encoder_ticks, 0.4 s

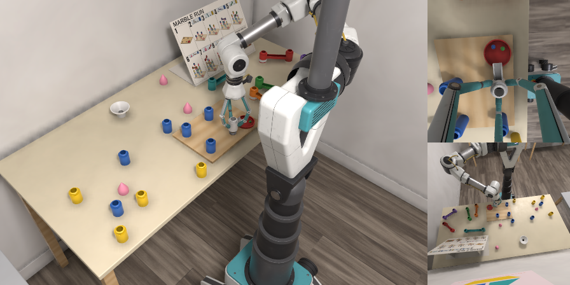R joints 97 56 -121 118 -100 66 98, 381 -209 827, 0 -1 -100, -83 56 0, 31, tips 0 -22 199, 20 11 199, -19 10 199. Torso joints 377. Base. Camera -320 688 1873, 47 -52 -71, -75 -67 0
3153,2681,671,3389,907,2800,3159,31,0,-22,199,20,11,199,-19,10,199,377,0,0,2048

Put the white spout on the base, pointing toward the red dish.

3139,2667,658,3375,895,2782,3174,15,0,-12,196,4,2,194,-5,4,195,377,0,0,2048
